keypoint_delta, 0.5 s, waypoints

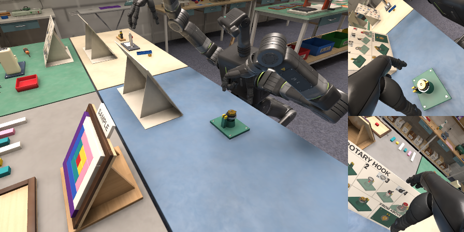R -133 211 963, 0 100 0, -86 0 -52, 96, tips 15 -12 123, 21 106 124, 4 106 125, -13 107 122, -28 104 102. L 227 397 652, 0 100 -2, 51 -2 -86, 96, tips 14 14 122, 24 -105 125, 5 -108 126, -10 -41 65, -21 -39 60. Base. Camera 568, -2 60 80, 100 3 0

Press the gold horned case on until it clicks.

R500500500500500500500500500 L505470485499501501499500501t500500500i499499500m501501499r500500500l500500500 B500500500
